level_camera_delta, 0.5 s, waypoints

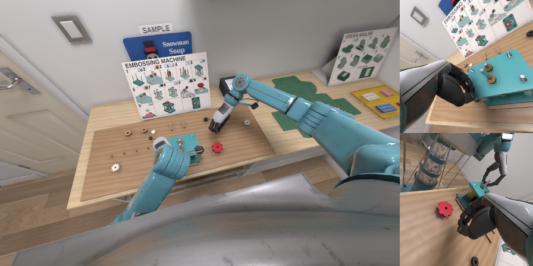R 87 529 359, -5 100 -3, -78 -6 -62, 17, tips 15 30 124, 24 62 125, 6 63 125. L -126 487 207, -3 100 4, 63 5 -78, 18, tips 15 -30 124, 24 -63 125, 6 -63 125. Base. Camera 623, 0 85 53, 100 0 0

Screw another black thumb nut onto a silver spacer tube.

R429451466500392500485t502513496i498493498m500493497 L500500500500500500485t502486496i498510497m500505498 B500500500
